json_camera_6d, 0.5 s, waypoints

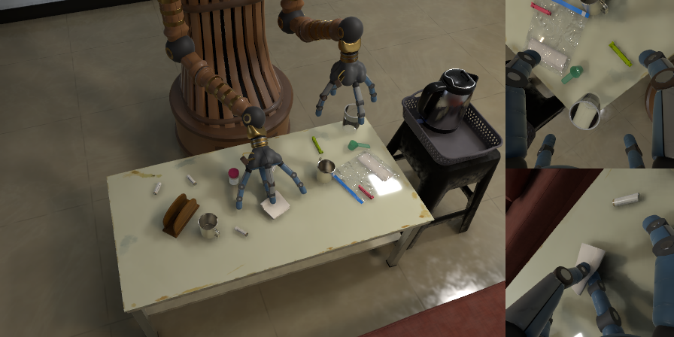R 65 101 1456, 22 98 -1, -17 4 99, 0, tips 0 -12 183, 115 0 177, 0 6 182, -116 0 177. L 343 -232 1544, 9 77 63, -95 26 -17, 195, tips 0 110 179, 110 0 179, 0 -110 179, -110 0 179. Camera 1240, 1 -61 -79
{"right": {"position": [0.065, 0.101, 1.456], "rotation": [-0.962, 0.213, -0.171, -0.166, 0.043, 0.985], "gripper": 0.000, "thumb": [0.000, -0.012, 0.183], "index": [0.115, 0.000, 0.177], "middle": [0.000, 0.006, 0.182], "ring": [-0.116, 0.000, 0.177]}, "left": {"position": [0.343, -0.232, 1.544], "rotation": [0.294, 0.585, -0.756, -0.951, 0.257, -0.172], "gripper": 0.195, "thumb": [0.000, 0.110, 0.179], "index": [0.110, 0.000, 0.179], "middle": [0.000, -0.110, 0.179], "ring": [-0.110, 0.000, 0.179]}}

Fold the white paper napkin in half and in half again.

{"right": {"position": [0.063, 0.100, 1.459], "rotation": [-0.963, 0.211, -0.170, -0.226, -0.285, 0.931], "gripper": 0.000, "thumb": [0.000, -0.013, 0.180], "index": [0.141, 0.000, 0.162], "middle": [0.000, 0.014, 0.181], "ring": [-0.140, 0.000, 0.162]}, "left": {"position": [0.343, -0.232, 1.543], "rotation": [0.294, 0.585, -0.756, -0.951, 0.257, -0.172], "gripper": 0.195, "thumb": [0.000, 0.110, 0.179], "index": [0.110, 0.000, 0.179], "middle": [0.000, -0.110, 0.179], "ring": [-0.110, 0.000, 0.179]}}
